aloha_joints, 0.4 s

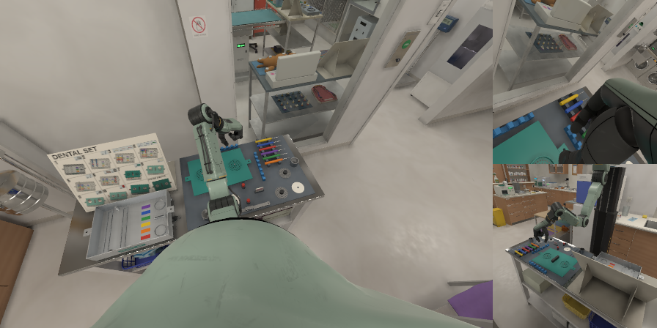R joints -10 31 93 -35 -104 49, 703 0 1045, -2 -2 -100, 58 -82 1, 17, tips 20 30 149, 20 80 150, 8 52 90, -13 48 80. Torso joints 730. Base. Camera 102 -8 1699, 57 -6 -82, -11 -99 0
[-0.173, 0.545, 1.615, -0.612, -1.816, 0.864, 0.15, 0.020, 0.030, 0.149, 0.020, 0.080, 0.150, 0.008, 0.052, 0.090, -0.013, 0.048, 0.080, 0.730, 0.000, 0.000, 0.000]

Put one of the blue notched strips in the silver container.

[-0.111, 0.482, 1.520, -0.750, -1.759, 1.103, 0.09, 0.020, 0.038, 0.147, 0.021, 0.074, 0.149, 0.008, 0.053, 0.090, -0.013, 0.048, 0.080, 0.730, 0.000, 0.000, 0.000]
